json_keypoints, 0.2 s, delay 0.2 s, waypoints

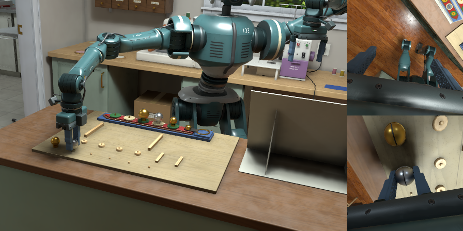R 432 -647 37, 0 0 -100, -85 52 0, 32. L 364 204 322, 0 0 -100, 0 -100 0, 110. Base. Camera 1588 -613 581, -90 24 -35, 23 97 6
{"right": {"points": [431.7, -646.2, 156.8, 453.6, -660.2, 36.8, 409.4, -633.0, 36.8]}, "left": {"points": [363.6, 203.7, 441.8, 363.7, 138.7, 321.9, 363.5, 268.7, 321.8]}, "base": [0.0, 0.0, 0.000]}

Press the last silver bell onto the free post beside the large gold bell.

{"right": {"points": [414.5, -632.2, 186.8, 422.9, -637.5, 66.8, 405.9, -627.0, 66.8]}, "base": [-0.2, 0.1, 0.000]}
